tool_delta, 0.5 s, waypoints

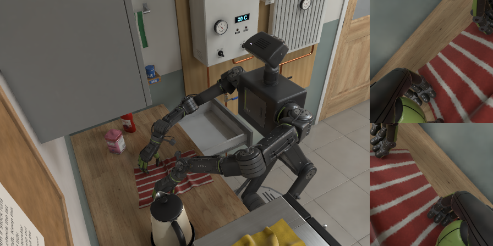R -268 1075 996, -3 100 -4, -73 -5 -69, 49, tips 15 13 125, 21 78 125, 4 77 125, -13 78 122, -27 80 109. L -191 1076 818, -2 100 -1, 99 2 16, 36, tips 15 -22 124, 21 -72 125, 4 -72 125, -13 -72 122, -28 -74 109. Base. Camera 2002, -6 62 78, 100 9 0

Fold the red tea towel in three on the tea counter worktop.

R492520505501500500496t500504500i500500499m500500500r500500500l500500500 L500500502501500500499t500500500i500500500m500500500r500500500 B500500500
